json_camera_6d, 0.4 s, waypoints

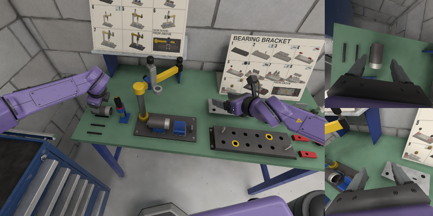R 250 -38 645, -35 -23 91, 90 -34 26, 70. L -289 -22 712, -29 35 89, 18 -89 41, 68. Base. Head -11 52. Camera 644, 0 -61 -79
{"right": {"position": [0.250, -0.038, 0.645], "rotation": [-0.245, -0.912, -0.330, 0.904, -0.338, 0.261], "gripper": 0.070}, "left": {"position": [-0.289, -0.022, 0.712], "rotation": [-0.938, -0.285, -0.199, 0.184, -0.893, 0.411], "gripper": 0.068}, "base": [0.000, 0.000, 0.000], "head": [-0.191, 0.916]}

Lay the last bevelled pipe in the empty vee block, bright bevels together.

{"right": {"position": [0.251, -0.039, 0.646], "rotation": [-0.244, -0.912, -0.330, 0.906, -0.336, 0.258], "gripper": 0.070}, "left": {"position": [-0.281, -0.017, 0.715], "rotation": [-0.950, -0.236, -0.205, 0.130, -0.895, 0.427], "gripper": 0.068}, "base": [0.000, 0.000, -0.001], "head": [-0.191, 0.916]}
